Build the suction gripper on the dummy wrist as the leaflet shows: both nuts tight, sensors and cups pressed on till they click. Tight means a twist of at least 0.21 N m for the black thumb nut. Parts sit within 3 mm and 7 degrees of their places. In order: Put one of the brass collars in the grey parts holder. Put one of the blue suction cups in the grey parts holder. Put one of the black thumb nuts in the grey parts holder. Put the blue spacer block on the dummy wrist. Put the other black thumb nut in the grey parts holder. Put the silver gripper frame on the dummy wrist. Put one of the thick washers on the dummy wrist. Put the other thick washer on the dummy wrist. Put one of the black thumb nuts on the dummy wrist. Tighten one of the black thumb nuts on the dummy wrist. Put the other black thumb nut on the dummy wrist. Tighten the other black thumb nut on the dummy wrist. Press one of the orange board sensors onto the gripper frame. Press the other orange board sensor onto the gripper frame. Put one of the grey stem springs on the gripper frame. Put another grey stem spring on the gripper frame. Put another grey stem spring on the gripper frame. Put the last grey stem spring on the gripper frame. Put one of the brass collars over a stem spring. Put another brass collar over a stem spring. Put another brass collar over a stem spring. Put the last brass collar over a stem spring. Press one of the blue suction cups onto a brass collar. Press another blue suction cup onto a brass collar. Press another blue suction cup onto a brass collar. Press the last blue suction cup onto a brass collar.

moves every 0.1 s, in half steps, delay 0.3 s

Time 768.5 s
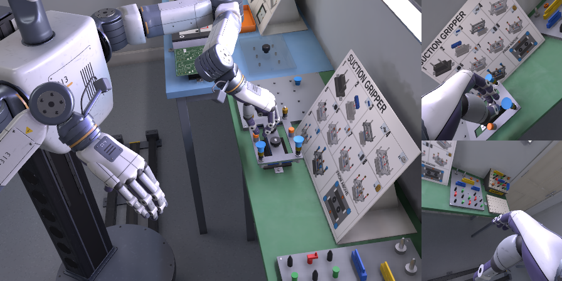C540 R449657401500600500589500454096t515488623i521606624m504606625r487607622l472604602e367648371 L514696490500600500401500512006t515463624i524443625m506441626r490459566l479461560e497650577

L538518604500502500500t500505500i500495500m500495500
L540518605i500496500
L538518604t500505500i500494500m500495500
L539520606500502500500i500496500m500496500
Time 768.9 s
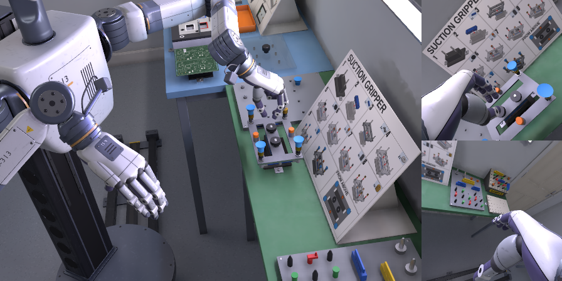C540 R449657401500600500589500454096t515488623i521606624m504606625r487607622l472604602e367648371 L522698510500600500401500513014t515468624i524439625m506439625r490459566l479461560e488651598

L538518604t500506500i500495500m500495500
L538518604t500504500m500496500
L538518604t500505500i500495500m500495500
L539520602500502500500t500504500
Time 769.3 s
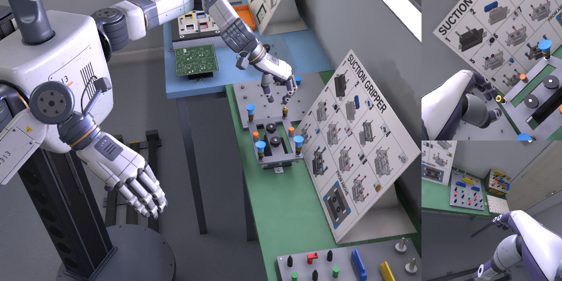C540 R449657401500600500589500454096t515488623i521606624m504606625r487607622l472604602e366648371 L530702531500600500401500514025t515473624i524433625m506433625r490459566l479461560e476652614

L541520603i500497500m500497500
L538518604
L538518604
L538518604500502500500
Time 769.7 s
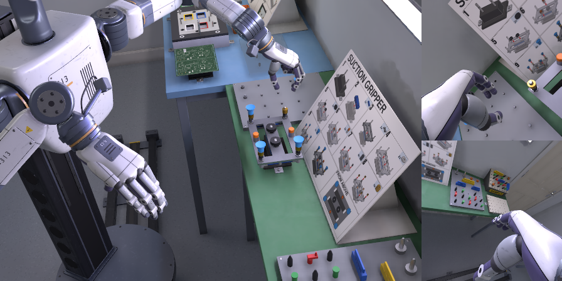C540 R449657401500600500589500454096t515488623i521606624m504606625r487607622l472604602e366648371 L538705552500600500401500515036t515478624i524428625m506428625r490459566l479461560e465652624

L538522601
L533528593
L525536570
L515544542501500498500
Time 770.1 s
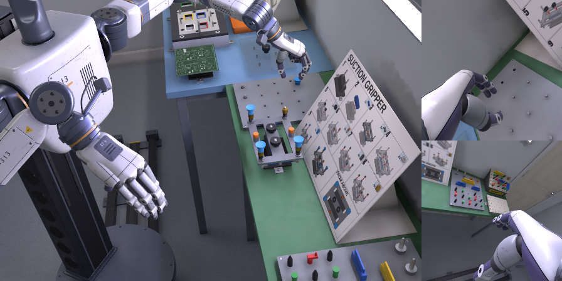C540 R449657401500600500589500454096t515488623i521606624m504606625r487607622l472604602e366648371 L546709573500600499401500516038t515480624i524426625m506426625r490459566l479461560e457651629

L507540515
hold
L500506500
hold
